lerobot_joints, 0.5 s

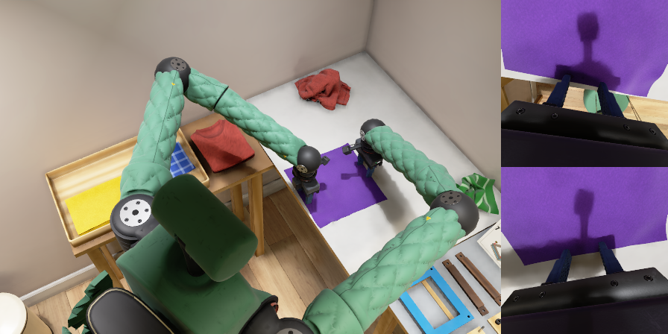R joints 92 13 -118 76 99 -64 -96, 873 43 27, -1 0 -100, 40 92 0, 50. L joints 90 42 -115 117 -102 68 -126, 644 139 26, 0 0 -100, -40 -92 0, 50. Torso joints 701. Base. Camera -187 -426 1620, 41 40 -82, 67 -74 -4
{"right_j1.pos": 92.4, "right_j2.pos": 13.0, "right_j3.pos": -117.7, "right_j4.pos": 75.8, "right_j5.pos": 99.3, "right_j6.pos": -64.3, "right_j7.pos": -96.2, "right_grip.pos": 45, "left_j1.pos": 90.4, "left_j2.pos": 41.7, "left_j3.pos": -115.2, "left_j4.pos": 116.7, "left_j5.pos": -101.9, "left_j6.pos": 67.7, "left_j7.pos": -126.3, "left_grip.pos": 45, "t1.pos": 700.7, "forward.pos": 0.0, "left.pos": 0.0, "turn_left.pos": 0.0}

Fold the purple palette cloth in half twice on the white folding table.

{"right_j1.pos": 91.5, "right_j2.pos": 12.9, "right_j3.pos": -117.8, "right_j4.pos": 75.3, "right_j5.pos": 98.8, "right_j6.pos": -63.9, "right_j7.pos": -96.3, "right_grip.pos": 45, "left_j1.pos": 89.6, "left_j2.pos": 41.4, "left_j3.pos": -115.4, "left_j4.pos": 115.9, "left_j5.pos": -102.5, "left_j6.pos": 67.2, "left_j7.pos": -126.5, "left_grip.pos": 45, "t1.pos": 700.7, "forward.pos": 0.0, "left.pos": 0.0, "turn_left.pos": 0.0}
